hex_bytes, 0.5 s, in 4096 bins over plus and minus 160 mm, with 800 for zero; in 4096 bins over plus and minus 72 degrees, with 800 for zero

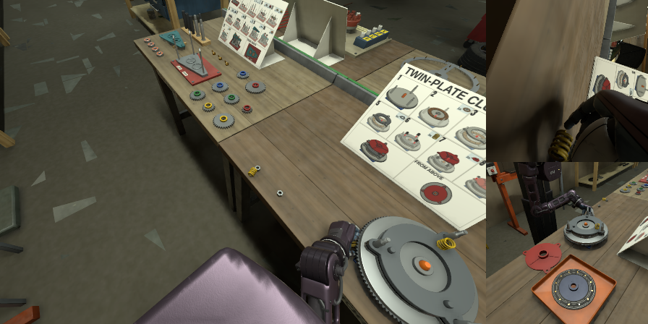R 293 565 132, 75 65 -13, 17 0 99, 28, tips 13 11 104, 13 68 106, 5 36 62, -8 34 55, -18 33 50. Base. Head 50 55. Camera 1430, 0 82 58, 100 0 0

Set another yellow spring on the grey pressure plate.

7FA8068057F58017F8CDF7FF8A9800800764800800800800800800800800800800800800800800800
